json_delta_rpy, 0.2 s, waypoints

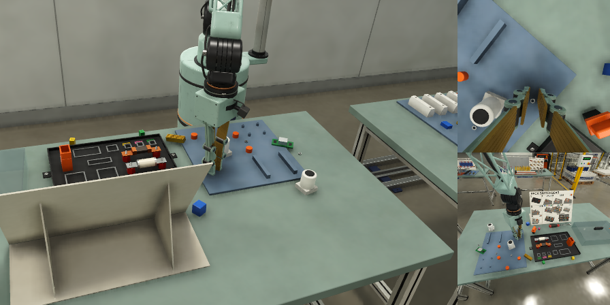R 671 -265 831, 0 0 -100, 52 -85 0, 20. Base. Camera 1671 -719 1617, -74 37 -56, 38 92 10

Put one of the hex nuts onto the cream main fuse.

{"arm": {"position": {"x": 0.0, "y": 0.0, "z": -2.0}, "grip": 0.05}}
